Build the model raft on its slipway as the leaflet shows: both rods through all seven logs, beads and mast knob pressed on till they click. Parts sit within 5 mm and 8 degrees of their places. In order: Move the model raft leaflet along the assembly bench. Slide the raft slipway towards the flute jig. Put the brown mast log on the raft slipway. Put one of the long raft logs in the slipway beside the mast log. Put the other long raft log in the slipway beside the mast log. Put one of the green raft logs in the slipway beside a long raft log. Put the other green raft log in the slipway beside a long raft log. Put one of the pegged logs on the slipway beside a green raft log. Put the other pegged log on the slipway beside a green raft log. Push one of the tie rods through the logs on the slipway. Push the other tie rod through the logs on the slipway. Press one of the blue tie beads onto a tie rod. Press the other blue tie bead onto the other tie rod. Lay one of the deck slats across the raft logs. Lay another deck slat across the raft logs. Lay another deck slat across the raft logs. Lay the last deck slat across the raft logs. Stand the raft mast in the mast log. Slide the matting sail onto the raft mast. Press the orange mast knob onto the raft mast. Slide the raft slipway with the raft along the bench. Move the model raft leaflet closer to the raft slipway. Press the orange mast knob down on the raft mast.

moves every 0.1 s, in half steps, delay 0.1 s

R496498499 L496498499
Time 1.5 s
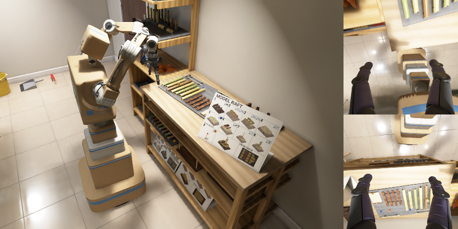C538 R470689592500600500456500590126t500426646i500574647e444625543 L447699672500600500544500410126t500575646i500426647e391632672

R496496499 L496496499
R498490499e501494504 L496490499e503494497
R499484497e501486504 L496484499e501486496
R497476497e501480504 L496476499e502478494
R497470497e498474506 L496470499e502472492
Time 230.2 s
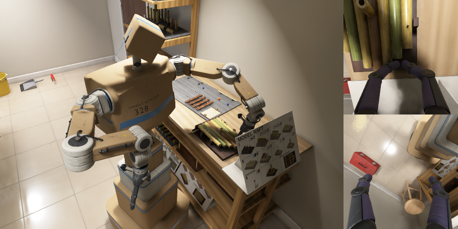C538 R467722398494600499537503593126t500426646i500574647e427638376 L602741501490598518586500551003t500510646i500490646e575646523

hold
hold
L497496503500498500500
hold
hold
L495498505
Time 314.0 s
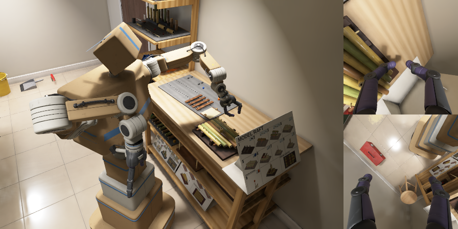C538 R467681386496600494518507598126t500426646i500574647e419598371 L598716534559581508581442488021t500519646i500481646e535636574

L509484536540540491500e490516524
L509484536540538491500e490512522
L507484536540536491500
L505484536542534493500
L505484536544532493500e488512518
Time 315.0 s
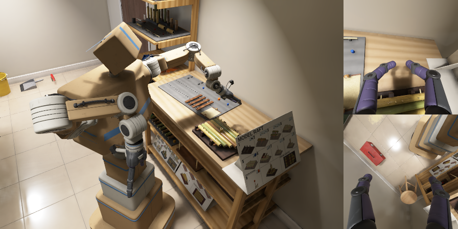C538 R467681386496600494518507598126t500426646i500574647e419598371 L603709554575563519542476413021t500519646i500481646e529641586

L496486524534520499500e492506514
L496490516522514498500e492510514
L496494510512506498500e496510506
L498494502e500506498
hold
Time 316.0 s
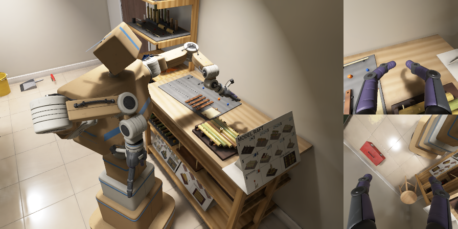C538 R468682387496600494518506598126t500426646i500574647e420598373 L602706561579556524528500404021t500519646i500481646e525643594

B481526521
B476533527
B472538530
B469541533
B467544536
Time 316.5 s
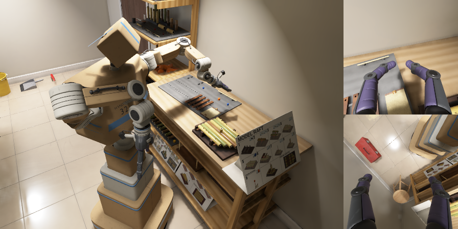C538 R473682411497600494509506599126t500426646i500574647e428598395 L591707598577556531537500407021t500519646i500481646e510643625

B467544536
B467543535
B469541533
B472537530
B476532526
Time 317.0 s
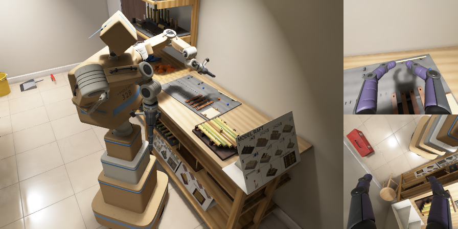C538 R477681443498600493497507600126t500426646i500574647e434598418 L572707642573557539548499412021t500519646i500481646e491643655

B481526521
B487518514
B492511508
hold
hold
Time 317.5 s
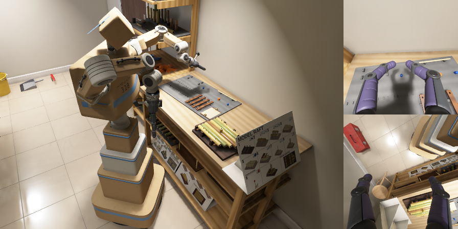C538 R478681462498600493490507599126t500426646i500574647e436599434 L559707667570556544554500416021t500519646i500481646e478643674

hold
hold
hold
R496500501 L496500499
R497512497e515532490 L499508498e500524500
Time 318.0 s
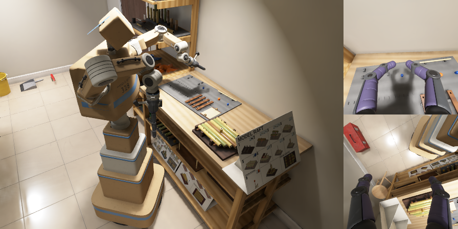C538 R478681462498600493490507599126t500426646i500574647e436598434 L559707667570556544554500416021t500519646i500481646e477643674

R499526496e522560481 L499522498e497550503
R499540498e524574482 L498538499e496564505
R496550499e522570487 L499548498e497566503
R496548499e514554494 L496544499e498558501
R496538499e506542500 L496536499e499548502
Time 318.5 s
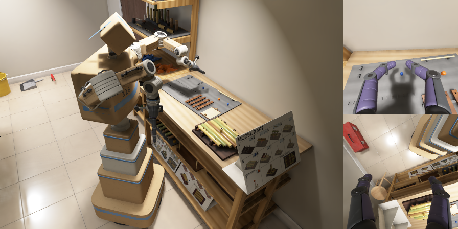C538 R478692461498600493490507599126t500426646i500574647e441615429 L560717666569557544554500416021t500519646i500481646e476658675

R498534499e504540501 L497534497e500548500
R498536499e504540501 L497534497e502548501
R496542499e506542502 L498538499e500552500
R496540499e504542501 L498536499e500552500
R498538499e504542501 L496536499e502552501
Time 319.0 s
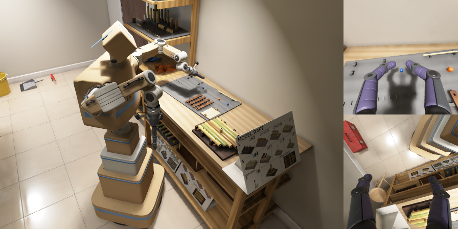C538 R478703461498600493490507599126t500426646i500574647e441626429 L559728666570557544554500416021t500519646i500481646e476671676

R498538499e504542501 L499536498e502554501
R496536499e504542501 L499536498e502556501
R497524497e499534502 L498522499e502548499
Le502528501
hold
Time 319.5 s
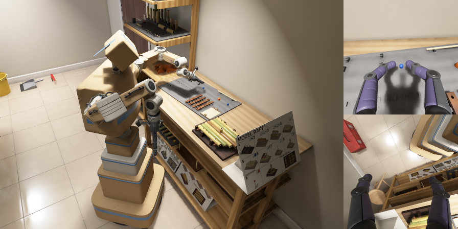C538 R478711461498600493490507599126t500426646i500574647e441635429 L559737666570557544554500416021t500519646i500481646e475684676

hold
hold
hold
R498500499 E501499
E511484
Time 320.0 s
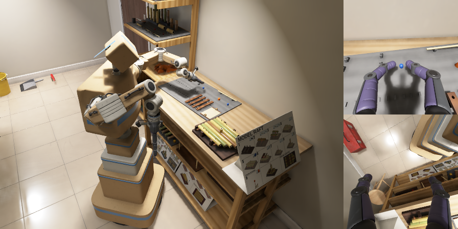C538 R478711461498600493490507599126t500426646i500574647e441634429 L559736666570556544554500416021t500519646i500481646e475683676

E530456
E550425
E563406
E562407
E546432
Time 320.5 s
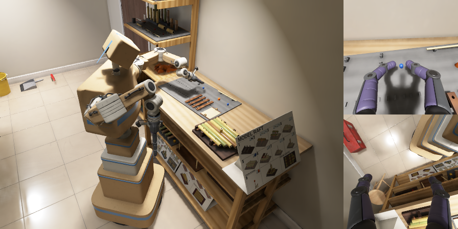C538 R478711461498600493490507599126t500426646i500574647e441634429 L559736666570556544554500416021t500519646i500481646e475683676

hold
hold
hold
hold
hold
hold
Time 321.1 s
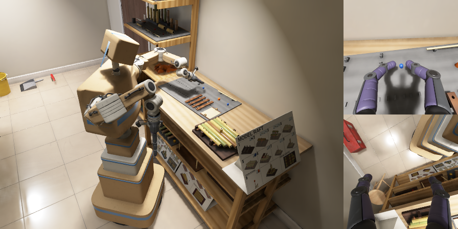C538 R478711461498600493490507599126t500426646i500574647e441634429 L559737666570556544554500416021t500519646i500481646e475683676

L498500499i500499500
L508516506
L519534511
L521542515501502498500
L518540512
L510536510
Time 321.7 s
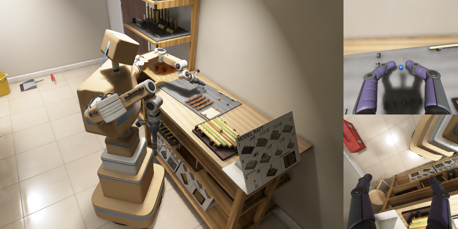C538 R478711461498600493490507599126t500426646i500574647e441634429 L564744669570556544554500416022t500519646i500480647e475686676

L502528504
L498522499
L497522498
L498512499
hold
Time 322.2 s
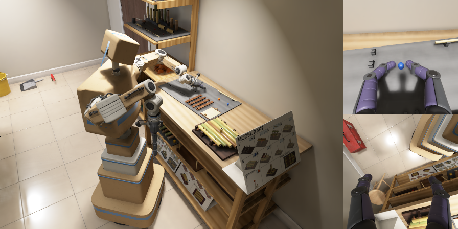C538 R478711461498600493490507599126t500426646i500574647e441635429 L565752670570556544553500415022t500519646i500480647e475688676

hold
Lt500501500
hold
L497496498
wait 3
Lt500496500i500505500
hold
Lt500495500i500505500
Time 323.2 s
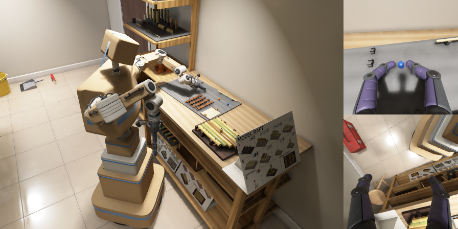C538 R478711461498600493490507599126t500426646i500574647e441634429 L565752670570556544553500415022t500520646i500481647e475688676

Lt500495500i500505500
Lt500495500i500505500
Lt500495500i500505500
Lt500497499i500505498
Lt500493496i500512494
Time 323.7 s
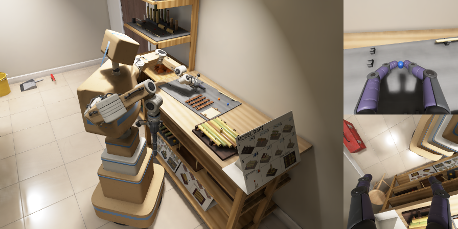C538 R478711461498600493490507599126t500426646i500574647e441634429 L565752670570556544553500415011t500514647i500486647e475688676

Lt500488494i500519490
Lt500491496i500513494
Lt500495498i500507497
hold
L498490499
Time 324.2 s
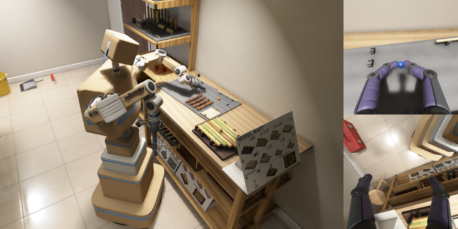C538 R478711461498600493490507599126t500426646i500574647e441634429 L565752670570556544553500415009t500513646i500488646e475688676

L498480499
L497466498
L497452498
L498438499
L499424497i500509497
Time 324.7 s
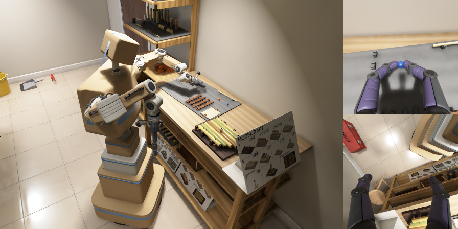C538 R478711461498600493490507599126t500426646i500574647e441634429 L565745670571556544553500415009t500513646i500487646e474685677

L499422497t500493497i500510496
L498436499t500492496i500512495
L497456501t500490496i500514494
Lt500490496i500516493
L498492499t500494498i500511496
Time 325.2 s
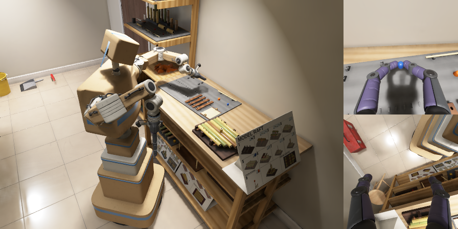C538 R478711461498600493490507599126t500426646i500574647e441634429 L565730670571556544553499415009t500513645i500488646e475682677

Lt500496498i500508497
hold
L495496494496500502500t500495498
L489494488483500508500i500507497
L483492479468502515500
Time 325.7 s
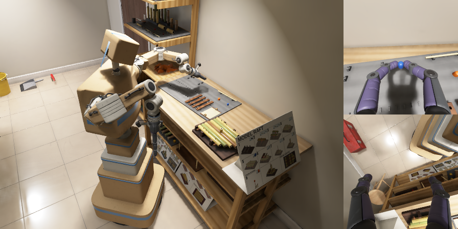C538 R478711461498600493490507599126t500426646i500574647e441634429 L564730669570558542553498415009t500514645i500488646e475682676

L476492471458502520500t500494498i500508497
L471492468450502524500t500493497i500510496
L469492467446504526500t500492497i500512495
L470492465443504527500t500491496i500514494
L469494464442504528500t500489496i500516493
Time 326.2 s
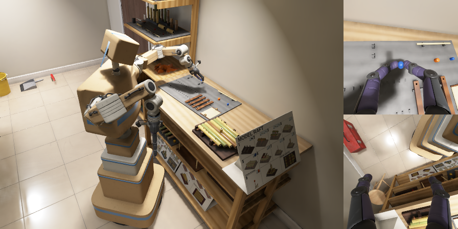C538 R478711461498600493490507599126t500426646i500574647e441634429 L558729662558580515554476419009t500513645i500488646e473679678

L469494464439504529500t500488495i500518492
Re502500501 L470494463440504527500e511488495
L470494463443504527500e513486492
L469494464442504528500e522486486
L469498464443504527500e527490485
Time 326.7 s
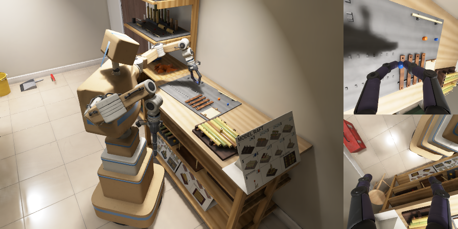C538 R478711461498600493490507599126t500426646i500574647e441634429 L550729651536588468561452437008t500513645i500488646e474676677

L472498466447504524500e531488480
L476498471455504520500e532488478
L482494480467502514500e528494480
L487494487479500510500t500493497i500512495e523494484
Lt500496499i500507498
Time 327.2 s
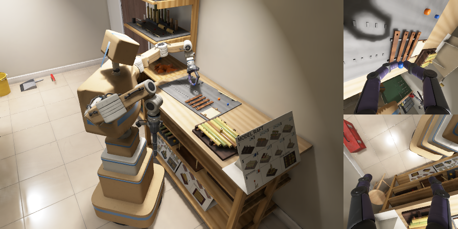C538 R478711461498600493490507599126t500426646i500574647e441635429 L543728643517571431570442458008t500513645i500488646e480673673

hold
L495498497
Lt500495498
hold
B501501497
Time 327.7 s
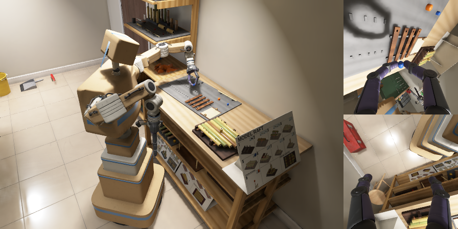C538 R478711461498600493490507599126t500426646i500574647e441634429 L543728642516569429572443461009t500514646i500487646e481673673

B503501487
B507500472
B511500458
B514500447
B517500438
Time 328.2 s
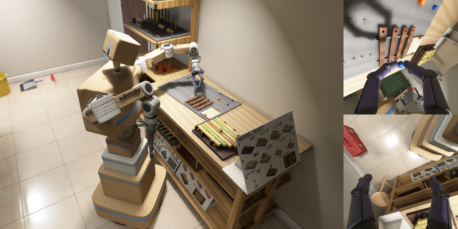C538 R473711455498600493500507600126t500426646i500574647e431635426 L555728628509569428567443454009t500513646i500487646e500673663

B519501431
B519501427
B519500425
B519500431
L494496498498500499500 B518500436
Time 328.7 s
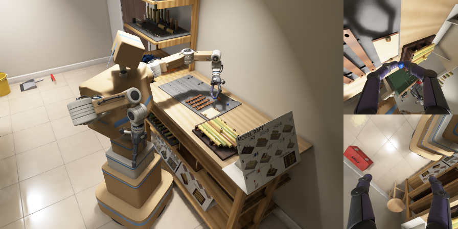C538 R457711440496600494526507596126t500426646i500574647e408635423 L581728587490569428553443438009t500513646i500487646e537673634

B514500447
B510500459
B507501472
R496498502 B504501487
hold
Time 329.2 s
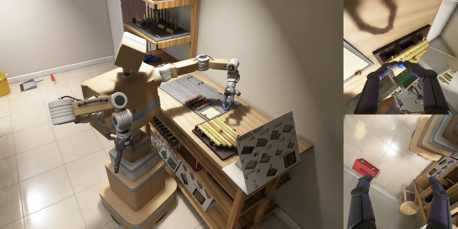C538 R445711434495600495540506591126t500426646i500574647e397634424 L591728559478568430543442430009t500513646i500487646e552673616

hold
hold
R513502515506510504500t500504500i500496500e527494508 L488520495502496498500 B500500500
R532506533513524507500t500505500i500495500e551488518 L483544491502494496500
R550510550519536512500t500505500e568484527 L485550493502494496500t500494498i500509497
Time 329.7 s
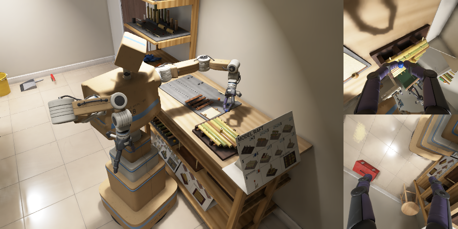C538 R446712435494600497543506590126t500426646i500573647e399634425 L590730558479569430543443430009t500513646i500487646e552675618

R561514561525544516500t500504500i500496500e580490532 L484548495502494498500t500493497i500511495
R567516567527548516500t500503500i500496500e584512523 L490544497500496498500t500492497i500513495
R571518572529552516500t500503500i500496500e581534510 L492538499t500491496i500515494
R571518572529554516500t500503500i500496500 L496520500t500489495i500516493
R570518574531556516500t500503500i500496500 Lt500493497i500510496
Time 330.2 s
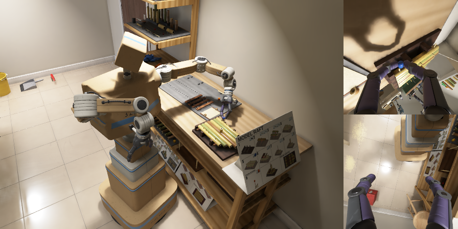C538 R463716452483596522575498566115t500434646i500565647e419634431 L588744557483570431544443431009t500513646i500488646e548680625

R570518574531556516500t500503500i500496500 Lt500495498i500507497
R568518574531554516500t500503500i500496500
R570518576531554512500t500503500i500496500
R568518576532554506500t500501500i500496500
R568518574532554499500t500497500i500496500
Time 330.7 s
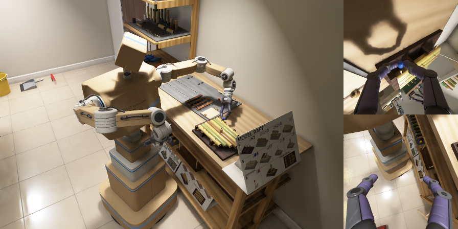C538 R483721472488583555598500521104t500439646i500559647e434652430 L588745557483570431544443431009t500513645i500487646e548680625

R568518576533556491500i500496500
R566518573533556485500i500496500
R566516573533556483500i500496500
R568516574532558480500i500496500
R566516575532556480500i500496500e491606509
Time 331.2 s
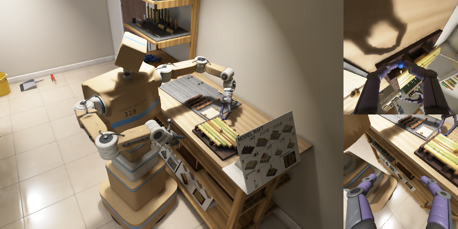C538 R503726493525563573596495472101t500436646i500554647e433680422 L588745557483570431544443431009t500513645i500487646e548680625

R568516578534558479500i500496500e496610524
R566516575532556478500i500496500
R561514571530554480500i500496500
R555512567527550484500i500496500
R542512551521540488500i500496500
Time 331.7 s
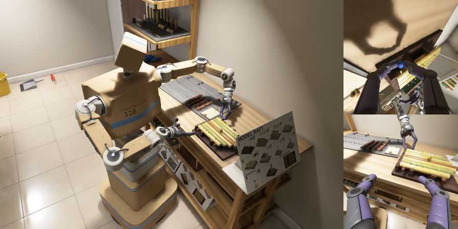C538 R523731513568536564570495429096t500436646i500548647e434708431 L588745557483570431544443431009t500513645i500487646e548680625

R529508534515530489500i500496500
R513502515i500496500
Ri500495500e501508512
R498498498i500495500
R498498498500502500500i500495500
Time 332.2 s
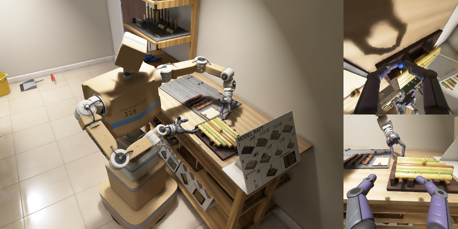C538 R531732521582524552553500415089t500436646i500542647e434721443 L588744557483570430544442431009t500513645i500487646e548680625

Ri500495500
Ri500495500
Ri500495500
Ri500495500
Ri500495500
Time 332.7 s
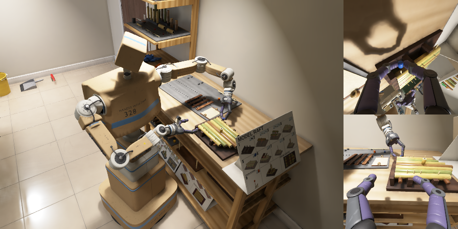C538 R531733521582525551553500415083t500435646i500535647e434722443 L588745557483570430544443431009t500513645i500487646e548680625

Ri500494500 L496496498
Ri500494500
Ri500494500
Ri500494500
Ri500494500
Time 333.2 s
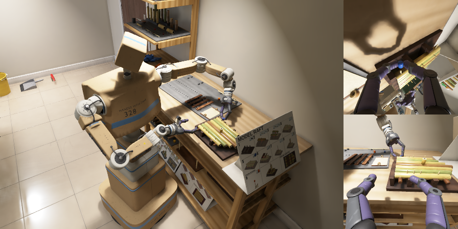C538 R531733521582525551553500415076t500435646i500528647e434722443 L588745556483570430544443431009t500513645i500487646e548680625

Ri500494500
Ri500494500
Ri500494500
Ri500494500
Ri500494500
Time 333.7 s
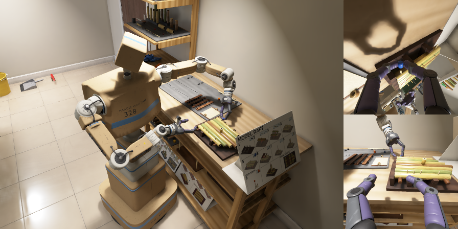C538 R531733521582525551553500415066t500435646i500518647e434722443 L588745556483570430544443431009t500513645i500487646e548680625

Ri500494500
Ri500494500
Rt500517500i500491496
Rt500512500i500497500
Rt500512499
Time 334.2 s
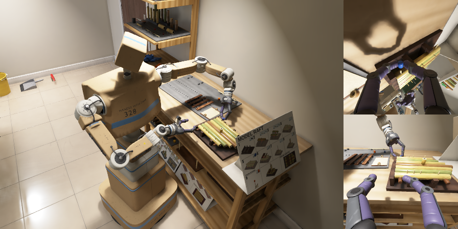C538 R531733521582525551553500415048t500444647i500508645e434722443 L588745556483570430544443431009t500513645i500487646e548680625

Rt500507499
Rt500507499
Rt500506500
Rt500506500
Rt500506501
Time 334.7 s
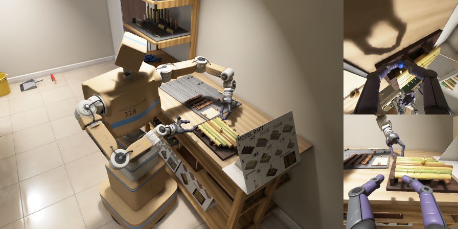C538 R531733521582525551553500415038t500455646i500510647e434722443 L588745556483570430544443431009t500513645i500487646e548680625

Rt500505500
Rt500505500
Rt500505500
Rt500505500
Rt500505500
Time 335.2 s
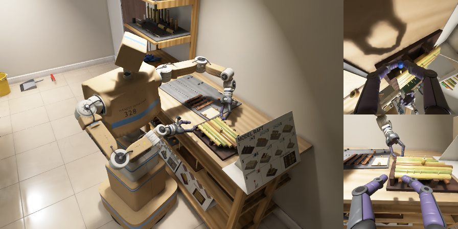C538 R531733521582525551553500415029t500464646i500510647e434722443 L588745556483570430544443431009t500513645i500487646e548680625

Rt500505500
Rt500505500
Rt500505500
Rt500505500
R498504502t500505500
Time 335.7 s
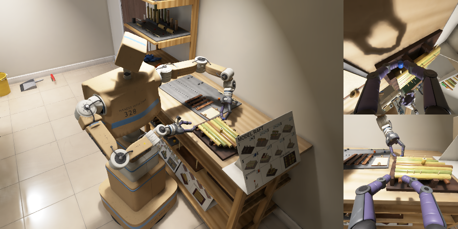C538 R531733521582525551553500415022t500471646i500510647e434722443 L588745556483570430544443431009t500513645i500487646e548680625

R504520504500500498500t500505500
R508532507t500505500
R509538509t500505500e505512518
R509538507t500505500
R508530507t500505500
